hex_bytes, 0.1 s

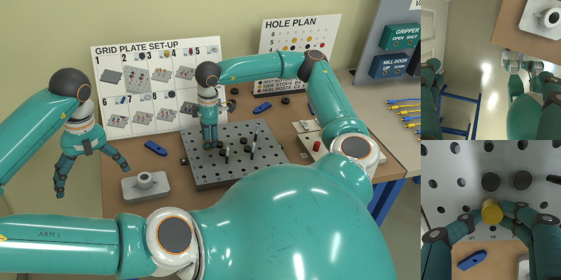R 13 733 853, 1 100 0, 25 0 -97, 21, tips 0 -19 146, 12 19 147, -12 18 146. L -243 598 560, 0 100 0, 87 1 49, 126, tips 0 75 145, 12 -74 147, -12 -74 147. Base. Camera 787, 2 65 76, 100 -3 0

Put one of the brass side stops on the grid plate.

800800800800800800D328007DD80880082280780081B807800800800800800800000800800800800800800800800800800800800
